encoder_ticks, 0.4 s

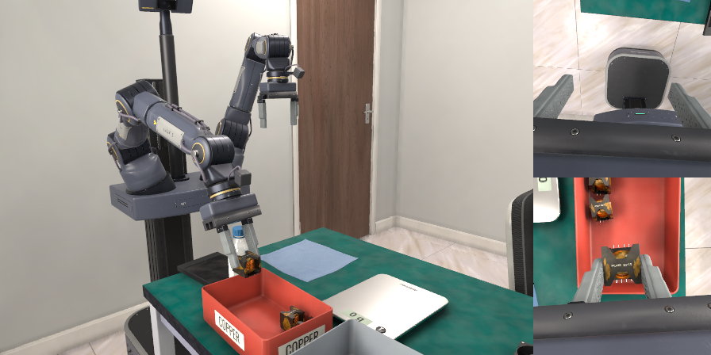R joints 3 64 4 46 -28 46 7, 753 -222 123, 42 2 -91, 3 -100 0, 40. L joints -19 15 4 90 -19 84 27, 421 146 355, 0 0 -100, 0 -100 0, 110. Torso joints 461. Camera 1345 -615 431, -78 59 -20, 61 79 -3
2077,2780,2088,2573,1732,2571,2130,40,1826,2216,2090,3074,1826,3000,2353,110,461

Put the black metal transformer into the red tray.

2116,2867,2086,2524,1734,2518,2101,30,1826,2216,2090,3074,1826,3000,2353,110,461
